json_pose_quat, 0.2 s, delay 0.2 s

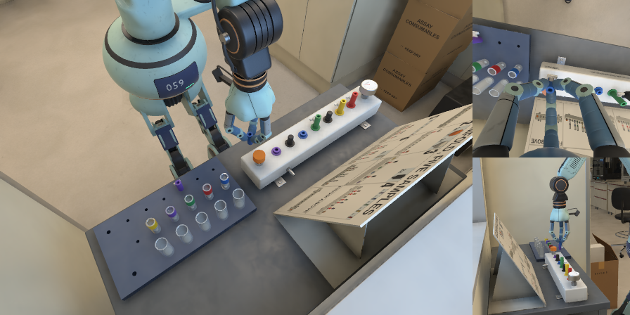R 434 13 109, 0 -1 -100, 34 94 -1, 7, tips 0 -13 146, 9 5 146, -10 6 146. Base. Camera 746 -203 592, -48 27 -83, 56 83 -5
{"arm": {"position": [0.434, 0.013, 0.109], "rotation": [0.002, 0.173, 0.985, -0.004], "gripper": 0.007, "thumb": [0.000, -0.013, 0.146], "index": [0.009, 0.005, 0.146], "middle": [-0.010, 0.006, 0.146]}, "base": [0.000, 0.000, 0.000]}

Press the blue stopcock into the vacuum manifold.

{"arm": {"position": [0.454, 0.100, 0.118], "rotation": [-0.001, 0.169, 0.986, 0.000], "gripper": 0.000, "thumb": [0.000, 0.003, 0.137], "index": [-0.010, -0.007, 0.133], "middle": [0.010, -0.006, 0.132]}}
